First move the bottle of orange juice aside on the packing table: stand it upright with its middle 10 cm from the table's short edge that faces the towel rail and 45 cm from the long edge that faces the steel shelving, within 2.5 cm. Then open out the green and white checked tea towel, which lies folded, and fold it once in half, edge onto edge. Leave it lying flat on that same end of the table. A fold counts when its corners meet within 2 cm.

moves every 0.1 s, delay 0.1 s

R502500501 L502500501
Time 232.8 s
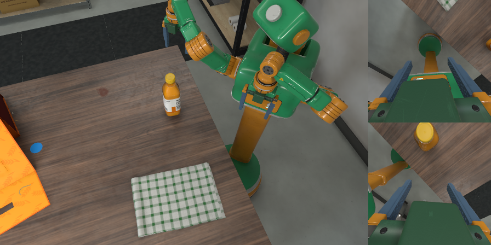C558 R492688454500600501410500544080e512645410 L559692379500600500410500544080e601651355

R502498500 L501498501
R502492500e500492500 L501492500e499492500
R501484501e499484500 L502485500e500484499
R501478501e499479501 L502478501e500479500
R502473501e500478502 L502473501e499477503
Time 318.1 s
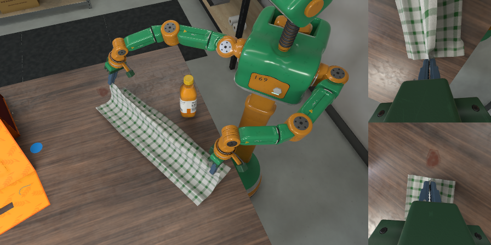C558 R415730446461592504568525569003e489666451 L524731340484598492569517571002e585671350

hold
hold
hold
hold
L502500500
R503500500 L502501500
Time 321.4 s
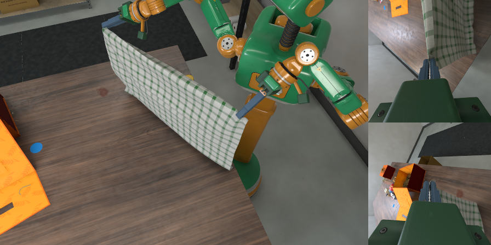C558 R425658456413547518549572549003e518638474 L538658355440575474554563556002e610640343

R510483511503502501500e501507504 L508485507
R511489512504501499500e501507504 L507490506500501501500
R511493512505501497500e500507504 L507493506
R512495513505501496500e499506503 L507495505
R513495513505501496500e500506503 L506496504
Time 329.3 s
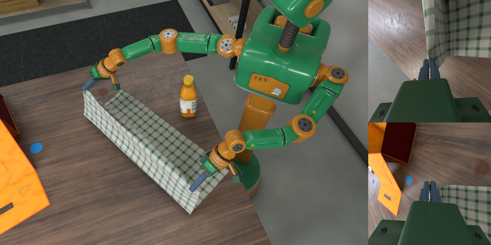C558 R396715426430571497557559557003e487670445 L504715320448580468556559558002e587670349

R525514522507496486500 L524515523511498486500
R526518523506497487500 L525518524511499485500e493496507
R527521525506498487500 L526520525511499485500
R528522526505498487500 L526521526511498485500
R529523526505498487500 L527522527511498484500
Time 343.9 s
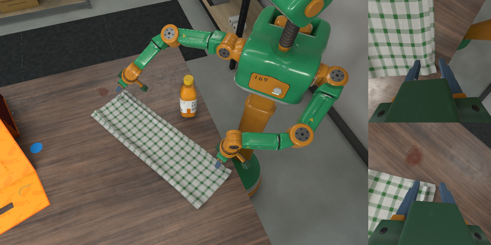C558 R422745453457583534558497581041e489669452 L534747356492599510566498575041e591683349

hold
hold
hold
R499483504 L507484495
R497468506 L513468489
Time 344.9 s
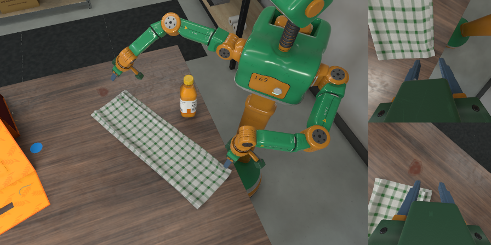C558 R419726456456584533558497582040e490655452 L541728349492599509566498575041e598674342

R496465507 L515464488501500500500
R499478504 L511478493
R501492502 L506492498
L502499500
hold
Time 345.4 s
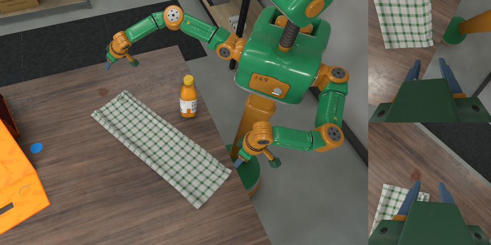C558 R417712458457584533558498582040e491650452 L547714344491599510566498575041e602668340

hold
hold
hold
R503500500
hold
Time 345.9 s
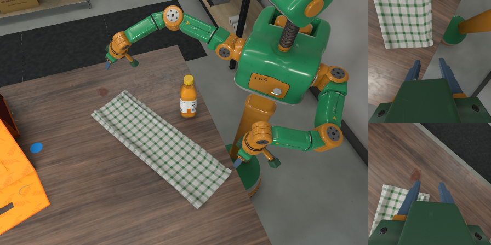C558 R417713458457584534558497581040e491650452 L547714343492599510566498575041e602668340

hold
hold
hold
hold
hold
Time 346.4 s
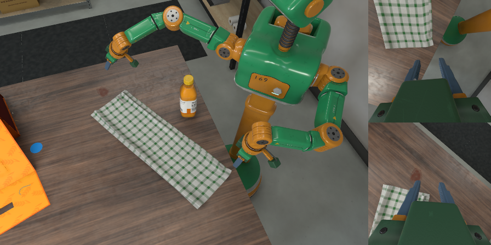C558 R417713458457584534558497581040e491650452 L546714343492599510566498575041e602668340

hold
hold
hold
hold
hold
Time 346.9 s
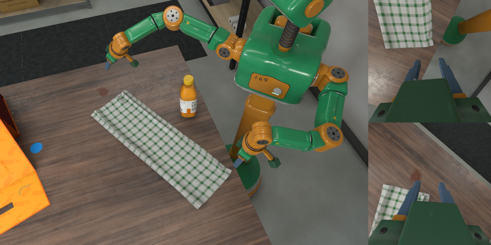C558 R417713458457584534558497581040e491650452 L547714343492599510566498575041e602668340

done
